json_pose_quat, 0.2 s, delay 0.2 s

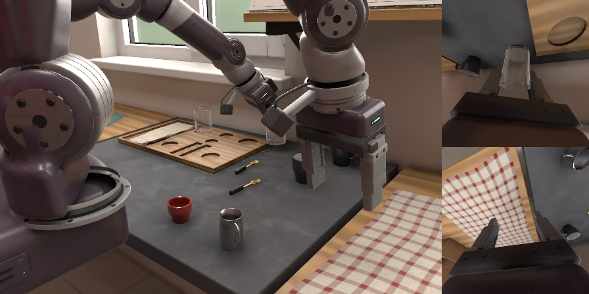R 336 -379 933, 21 -2 -98, 9 100 0, 75. L 670 -28 879, 53 -26 -81, 44 90 0, 53. Base. Camera -95 -594 1161, 66 67 -34, 70 -71 -4
{"right": {"position": [0.336, -0.379, 0.933], "rotation": [0.104, 0.047, 0.993, -0.006], "gripper": 0.075}, "left": {"position": [0.670, -0.028, 0.879], "rotation": [0.304, 0.216, 0.925, -0.071], "gripper": 0.053}, "base": [0.000, 0.000, 0.000]}

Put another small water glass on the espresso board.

{"right": {"position": [0.337, -0.379, 0.933], "rotation": [0.105, 0.047, 0.993, -0.006]}, "left": {"position": [0.662, 0.024, 0.880], "rotation": [0.304, 0.177, 0.934, -0.056], "gripper": 0.049}}
